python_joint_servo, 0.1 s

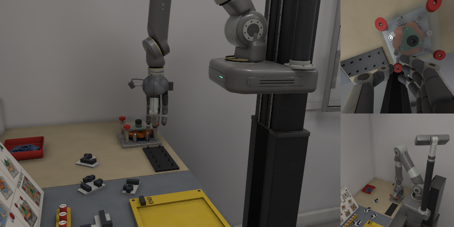R joints 0 31 -19 144 52 14 29, 354 -97 96, 0 0 -100, -25 -97 0, 19, tips 0 -20 175, 30 15 176, 0 22 179, -30 14 176. Torso joints 873. Base. Camera 500 1081 467, -16 -95 -28, -99 16 2
arm.servo_j([-0.006, 0.535, -0.336, 2.512, 0.914, 0.243, 0.515])
arm.gripper.move(0.019)
arm.move_thumb(0.000, -0.020, 0.175)
arm.move_index(0.030, 0.015, 0.176)
arm.move_middle(0.000, 0.022, 0.179)
arm.move_ring(-0.030, 0.014, 0.176)
torso.move(0.873)
base.move(0.000, 0.000, 0.000)

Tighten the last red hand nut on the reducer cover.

arm.servo_j([-0.121, 0.560, -0.454, 2.511, 1.056, 0.307, 0.839])
arm.gripper.move(0.004)
arm.move_thumb(0.000, -0.011, 0.172)
arm.move_index(0.030, 0.014, 0.176)
arm.move_middle(0.000, 0.012, 0.176)
